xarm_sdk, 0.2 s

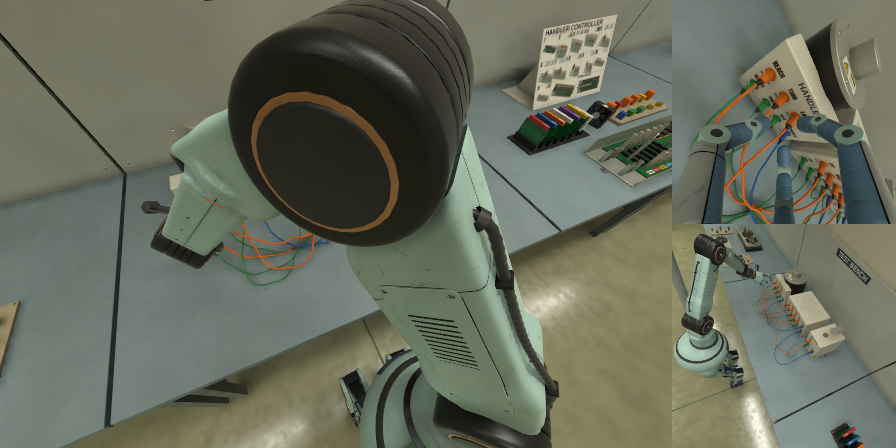R 512 311 187, 80 1 -61, 31 -86 40, 36, tips 0 -27 147, 22 13 146, -22 13 146. Base. Head -22 55. Camera 39 183 669, 53 -22 -82, -38 -93 0
arm.set_servo_cartesian([512.0, 310.7, 186.7, 146.9, -43.7, 44.2])
arm.set_gripper_position(215)
arm.move_thumb(0.0, -26.5, 146.7)
arm.move_index(22.2, 12.6, 146.3)
arm.move_middle(-22.3, 13.2, 146.4)
base.move(0.0, 0.0, 0.0)
head.move(-22.1, 55.1)

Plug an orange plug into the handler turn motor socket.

arm.set_servo_cartesian([485.8, 296.4, 215.1, 145.2, -44.7, 45.1])
arm.set_gripper_position(261)
arm.move_thumb(0.0, -31.1, 146.6)
arm.move_index(27.1, 15.3, 146.2)
arm.move_middle(-27.1, 15.8, 146.4)
